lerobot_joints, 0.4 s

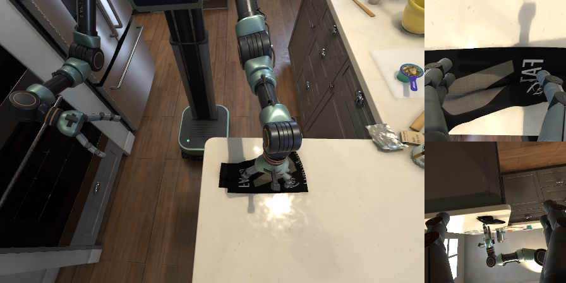R joints 26 19 81 66 -104 -164, 546 -201 1029, 1 72 -69, -100 6 5, 126, tips 0 -75 145, 12 74 147, -12 74 147. L joints 47 12 49 9 -89 81, 668 353 962, 13 0 -99, -2 -100 0, 119, tips 0 69 145, 12 -68 147, -12 -67 147. Torso joints 829. Camera 859 242 1586, -47 -11 -88, -6 99 -9
{"right_j1.pos": 26.5, "right_j2.pos": 19.5, "right_j3.pos": 81.4, "right_j4.pos": 66.3, "right_j5.pos": -104.0, "right_j6.pos": -164.1, "right_grip.pos": 100, "right_thumb_x.pos": 0.0, "right_thumb_y.pos": -74.8, "right_thumb_z.pos": 145.1, "right_index_x.pos": 11.5, "right_index_y.pos": 73.7, "right_index_z.pos": 146.7, "right_middle_x.pos": -11.5, "right_middle_y.pos": 73.7, "right_middle_z.pos": 146.7, "left_j1.pos": 47.2, "left_j2.pos": 12.1, "left_j3.pos": 49.2, "left_j4.pos": 9.2, "left_j5.pos": -89.4, "left_j6.pos": 80.8, "left_grip.pos": 95, "left_thumb_x.pos": 0.0, "left_thumb_y.pos": 68.9, "left_thumb_z.pos": 145.3, "left_index_x.pos": 11.5, "left_index_y.pos": -67.8, "left_index_z.pos": 146.9, "left_middle_x.pos": -11.5, "left_middle_y.pos": -67.1, "left_middle_z.pos": 146.9, "t1.pos": 828.7}

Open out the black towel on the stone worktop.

{"right_j1.pos": 26.5, "right_j2.pos": 19.5, "right_j3.pos": 81.3, "right_j4.pos": 66.2, "right_j5.pos": -103.9, "right_j6.pos": -164.1, "right_grip.pos": 100, "right_thumb_x.pos": 0.0, "right_thumb_y.pos": -75.6, "right_thumb_z.pos": 145.0, "right_index_x.pos": 11.5, "right_index_y.pos": 73.6, "right_index_z.pos": 146.8, "right_middle_x.pos": -11.5, "right_middle_y.pos": 73.6, "right_middle_z.pos": 146.8, "left_j1.pos": 46.1, "left_j2.pos": 12.5, "left_j3.pos": 52.7, "left_j4.pos": 10.0, "left_j5.pos": -92.7, "left_j6.pos": 75.9, "left_grip.pos": 95, "left_thumb_x.pos": 0.0, "left_thumb_y.pos": 69.5, "left_thumb_z.pos": 145.5, "left_index_x.pos": 11.5, "left_index_y.pos": -67.7, "left_index_z.pos": 147.0, "left_middle_x.pos": -11.5, "left_middle_y.pos": -67.8, "left_middle_z.pos": 146.7, "t1.pos": 828.8}
